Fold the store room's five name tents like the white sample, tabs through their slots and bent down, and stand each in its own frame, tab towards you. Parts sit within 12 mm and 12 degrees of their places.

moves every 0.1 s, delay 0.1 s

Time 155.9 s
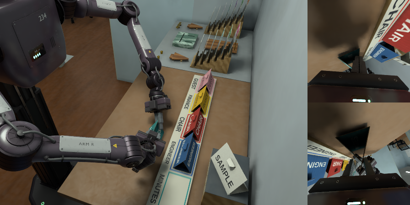C542 R503684405517548586408476532031e423611333 L509692417509560420582450472001e471605525

R502494498 L500494499
R502494498 L500494499
R502494498 L500494499
R503494499 L500494499
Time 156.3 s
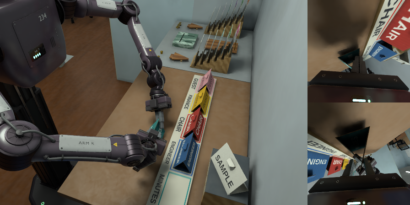C542 R504682405517548586408476532031e423610332 L510690416509560420582450472001e471604526

R503494498 L501494499
R503494498 L501494498
R503494498 L501494498e504496496
R504494498 L502494498
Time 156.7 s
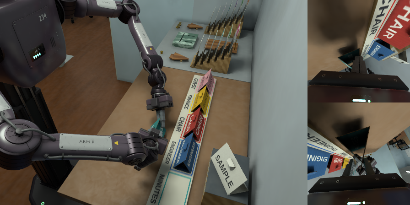C542 R505680404517548586408476532031e423609332 L512688416509560420582450472001e471603526

R504495498 L502494498
R503495499 L501495499
R502496499 L500496499
hold
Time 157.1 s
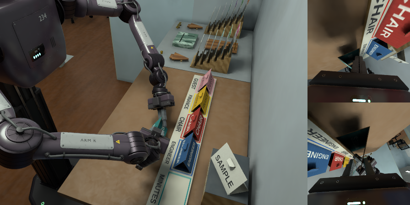C542 R507679404517548586408476532031e424608332 L513686415509560420582450472001e472602525

hold
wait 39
R499497499
R498488498
R497477495499500498500
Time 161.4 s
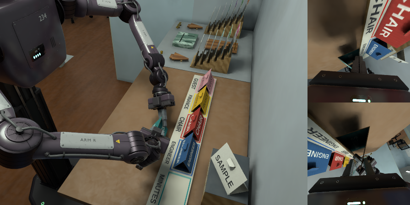C542 R507678404517548586408476532031e424608332 L513686415509559420582450472001e472602525

R497468484498500494500
R497465475497501491500 L499498498
R494480476496507494500 L498498489
R490498483497514499500 L497498479
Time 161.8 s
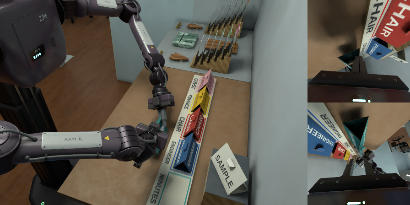C542 R506665396524550583407486535031e418602324 L513685414508559420582450471001e472602525

R489507485498517502500 L495499468
R490508486497517502500e474503487 L494498460
R490508486497517502500 L494498457500500499500
R489509486497517502500 L494498457
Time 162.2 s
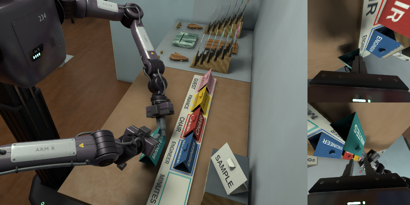C542 R502668390543554572419487558031e405603316 L511685399508559420582450471001e476605516

R490508486497517502500 L494498457e509507464
R490508487497517502500 L494497457e508505463
R490508487497518502500 L494497458e505506462
R490508487498518502500 L495499460e502507462
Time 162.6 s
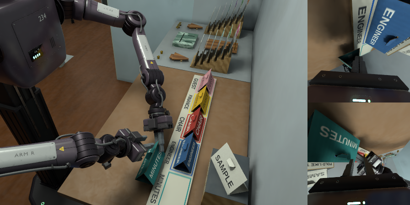C542 R498672383558559556438487577031e394604313 L509684379508559420581449471001e479608501

R490507487498517502500 L502504466e501507461
R489508487497517503500 L510508474
R490508487497517503500 L514511484
R491507488497517502500 L513513494
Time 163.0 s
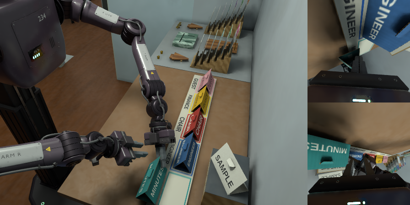C542 R493675377568563537461488592031e387605311 L511687365508559420581450471001e480611486

R492506490497514502500 L509511499
R493505493498511501500 L503507501
R496502496 L500503501
R498500500499502500500
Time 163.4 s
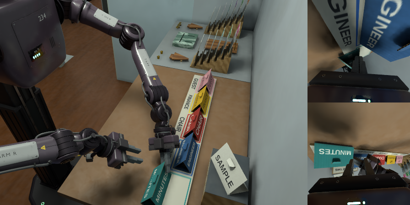C542 R490678372572566521480490598031e384606311 L514691364508559420581449471001e478613480

hold
hold
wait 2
R500499501
R501499501
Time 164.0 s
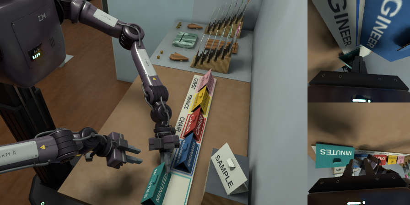C542 R490678372573566520481491598031e384607311 L514691364508559420581449471001e478614480

hold
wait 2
R499499502500500500540 L500501502500500500514
R499499502500500500540 L500501502500500500509
R500500501500500500540
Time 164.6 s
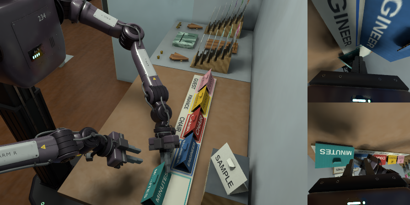C542 R490678372573566520481491598033e384607311 L514691364508559420581450471001e478614480

R500500501500500500540
R499499501500500500533
hold
hold
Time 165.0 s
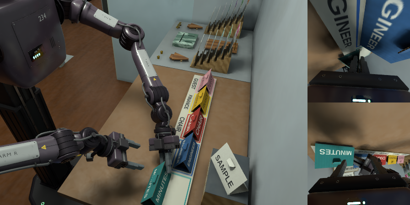C542 R491678372573566520481491598080e384607311 L514692364508559420581450471009e478614480

hold
R499502498499502500500 L499497504502498499500
R499507493498507501500 L498492510506496498500
R498511487498512502500 L497487516510494497500
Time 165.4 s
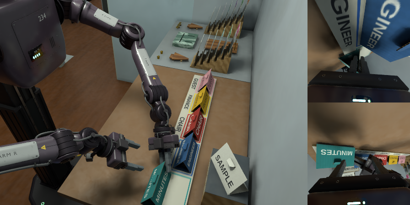C542 R490680371573567516486492599080e384608312 L514690365511562423582450471009e479612482

R497514483498516502500e506506504 L497484521513492495500
R498516481497518502500 L496482524511493496500
R500517480496519502500 L494479526
R503515483496519503500 L494478527502499500500
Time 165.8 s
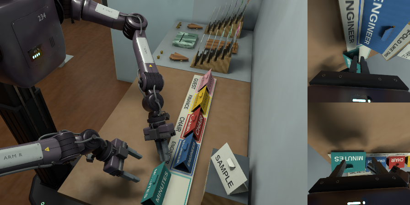C542 R490686363572569497509495599080e386610313 L513684374521572434581449472009e482606488

R508512485497519503500 L494477527
R513509488498514502500 L493476526
R516506490498506501500 L492477527e499485527
R517503492499502500500e514504506 L493479523e498486523
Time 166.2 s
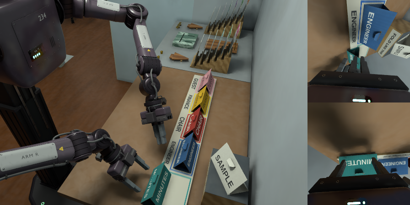C542 R495691357567571478532500595080e391616317 L510674386522572434582450472009e482600501

R517501494 L494485518e497492517
R519499494 L497490511e498495510
R522500493
R524499493
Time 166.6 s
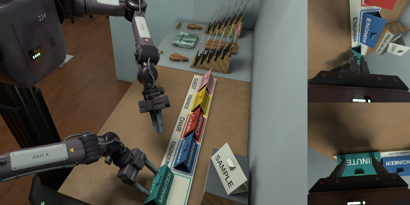C542 R503692353567571477533500594080e397617319 L509668392522572434582450472009e481595510

R525499493 L499500500
R521499493
R514498496
R507498499
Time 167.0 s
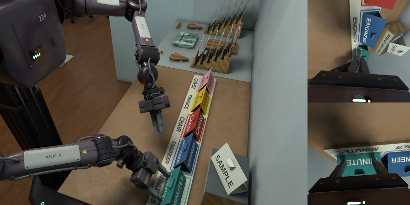C542 R514692350567571477533500595080e403619324 L509668392521572434582450471009e481595510

hold
R494496502
R484490505
R474484508e487493489
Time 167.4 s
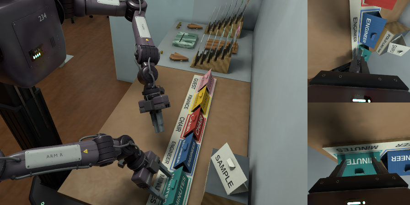C542 R513691350567571477533500595080e403619323 L509668392521572434582450471009e481595510

R466479511e483490487
R467479511
R474483509
R484489506
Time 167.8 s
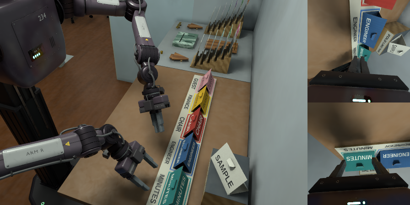C542 R500682355567571477533500595080e395615318 L508668392522572434582450471009e481595510

R493495503
R498499501
hold
hold
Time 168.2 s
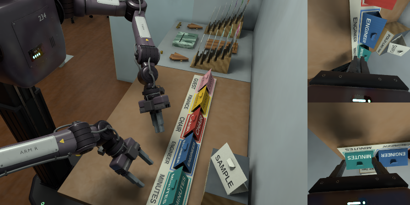C542 R497681356567571477533500595080e392615317 L509668392521572434582450471009e481595510

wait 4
L499499501500500500540
R498499500 L499499501500500500540
L499499500499500500540
L499499500499500500540
L499500501500500500540
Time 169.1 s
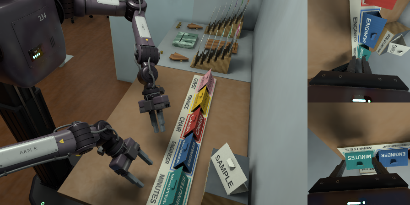C542 R497681356567571477533500595080e392615316 L508668392521572434582450472025e481595510

L500499501500500499540
L500499501500500499527
hold
hold
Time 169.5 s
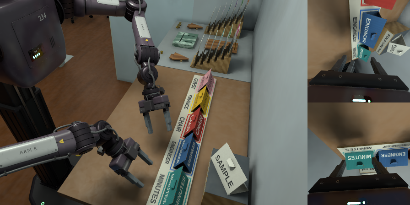C542 R497681356567571477533500595080e392615316 L509668392522572434581449472081e481595510

hold
hold
hold
hold
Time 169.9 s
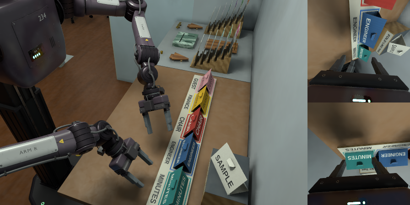C542 R497681356567571477533500595080e392615316 L509668392522572434581449472081e481595510

hold
L499499500
hold
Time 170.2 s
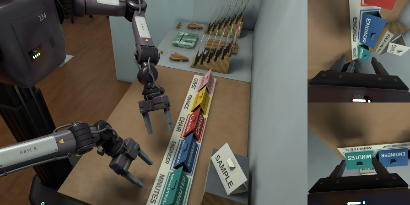C542 R497681356567571477533500595080e392615316 L509668392522572434581449472081e481595510

hold
hold
hold
hold
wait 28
done
